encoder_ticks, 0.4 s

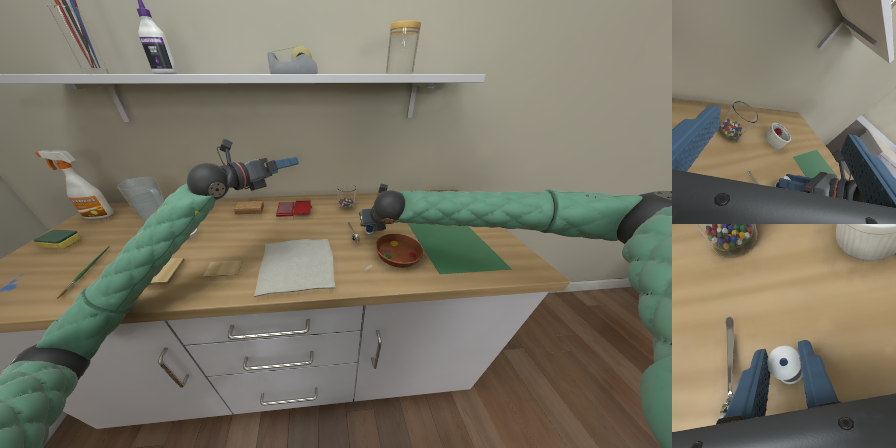R joints 91 51 -99 118 -137 66 76, 817 -192 952, 69 5 -72, 7 -100 0, 27. L joints 47 38 -31 120 -122 42 35, 808 92 1177, 66 -75 -7, -65 -62 44, 110. Torso joints 628. Camera 152 -8 1406, 83 -7 -56, -9 -100 0
3082,2634,919,3394,492,2795,2910,27,2578,2486,1693,3408,656,2529,2451,110,628

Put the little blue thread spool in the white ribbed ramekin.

3112,2640,941,3387,543,2810,2878,19,2575,2486,1693,3408,655,2526,2449,110,632
